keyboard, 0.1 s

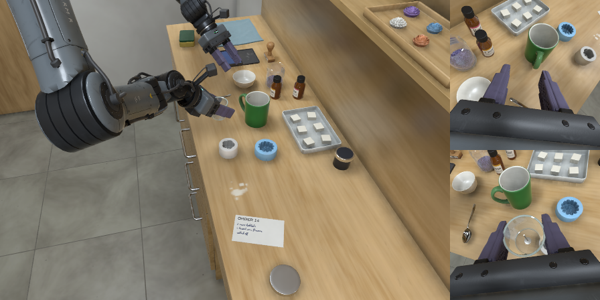R -10 625 765, 62 65 44, 58 0 -81, 53. L 18 616 979, 58 66 -48, -63 0 -77, 48. Base. Camera 1522, 0 72 69, 100 1 0

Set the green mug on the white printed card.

R> x18 B 5 -15 -0.8
